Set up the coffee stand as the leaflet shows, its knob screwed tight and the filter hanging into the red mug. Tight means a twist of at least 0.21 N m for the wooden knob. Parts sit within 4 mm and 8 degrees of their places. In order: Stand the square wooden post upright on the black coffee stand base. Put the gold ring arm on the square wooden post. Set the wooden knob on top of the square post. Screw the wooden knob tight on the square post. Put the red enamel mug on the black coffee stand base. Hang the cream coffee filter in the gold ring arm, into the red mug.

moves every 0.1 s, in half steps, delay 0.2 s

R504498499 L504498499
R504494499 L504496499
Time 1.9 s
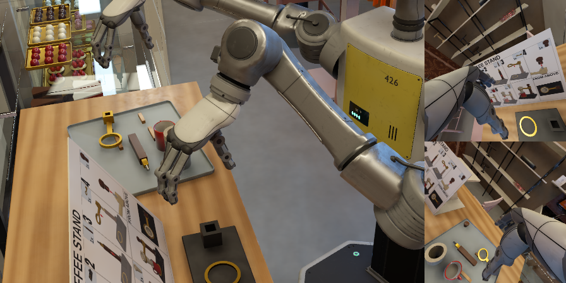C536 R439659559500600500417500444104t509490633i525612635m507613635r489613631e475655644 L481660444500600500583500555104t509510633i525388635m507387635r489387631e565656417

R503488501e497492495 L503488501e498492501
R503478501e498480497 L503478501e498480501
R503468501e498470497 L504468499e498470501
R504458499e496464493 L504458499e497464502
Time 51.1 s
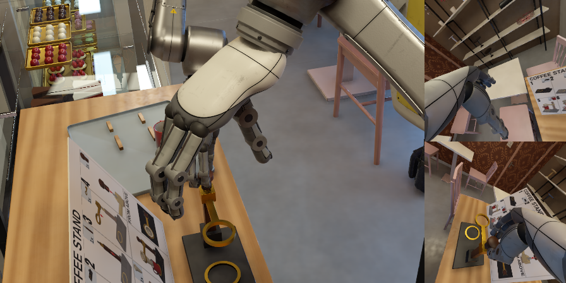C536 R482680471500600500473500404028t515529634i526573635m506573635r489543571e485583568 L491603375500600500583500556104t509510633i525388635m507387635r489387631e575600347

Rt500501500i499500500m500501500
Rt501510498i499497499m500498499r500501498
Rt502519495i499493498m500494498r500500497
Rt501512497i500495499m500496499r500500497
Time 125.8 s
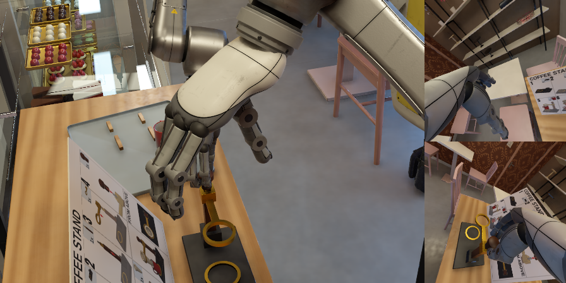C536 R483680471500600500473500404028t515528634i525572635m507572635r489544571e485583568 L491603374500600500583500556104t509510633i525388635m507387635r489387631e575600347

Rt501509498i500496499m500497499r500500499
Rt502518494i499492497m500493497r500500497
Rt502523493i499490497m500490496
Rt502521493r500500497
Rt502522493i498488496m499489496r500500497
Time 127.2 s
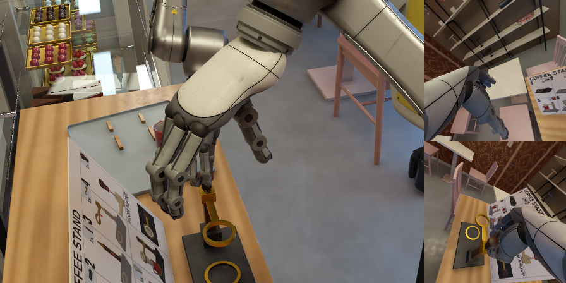C536 R483680471500600500473500404025t515529634i526569635m507570635r489544564e485583568 L491603374500600500583500556104t509510633i525388635m507387635r489387631e575600347

Rt500500499i500501500m500501500
Rt499496500i500505500m500505500
Rt499495500i500505500m500505500r500500503
Ri500505500m500504500r500500505
Rt500499500r500500505
hold
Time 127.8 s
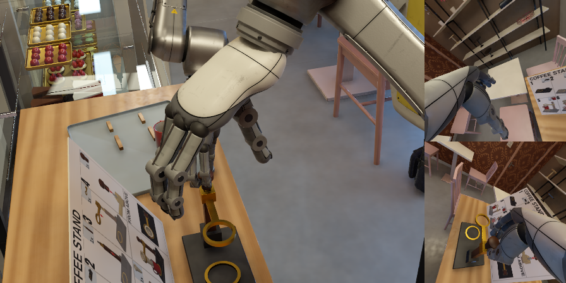C536 R483680471500600500473500404034t514525634i526574635m507575635r489544566e485583568 L491603374500600500583500556104t509510633i525388635m507387635r489387631e575600347

Rr500500502
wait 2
Rt500503500i500498500m500498500
Rt501504500i500496500m500496500
hold
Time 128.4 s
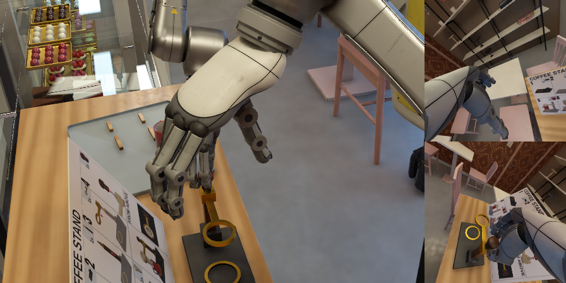C536 R483680471500600500473500404035t514525634i526576635m507576635r489544571e485583568 L491603374500600500583500556104t509510633i525388635m507387635r489387631e575600347

Rt500503500i500496500m500496500
Rt500503501i500496501m500496501
Ri500496500
Rt500503499i499499499m500499499
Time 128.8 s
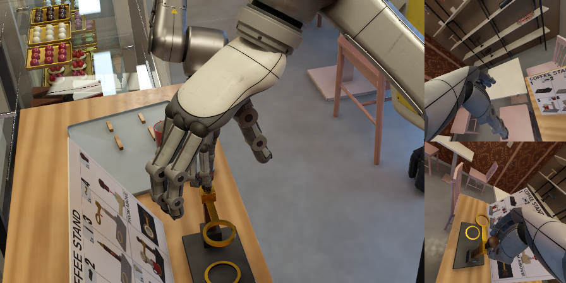C536 R483680471500600500473500404027t515529634i526572635m507571635r489544571e485583568 L491603375500600500583500556104t509510633i525388635m507387635r489387631e575600347

Rt501511496i499497498m500496497r500500497
Rt501515495i499495498m500494497
Rt501513497i499495499m500495498r500500497
Rt500513497i499495499m500494498r500500497
Rt501514497i499493499m500493498r500500497
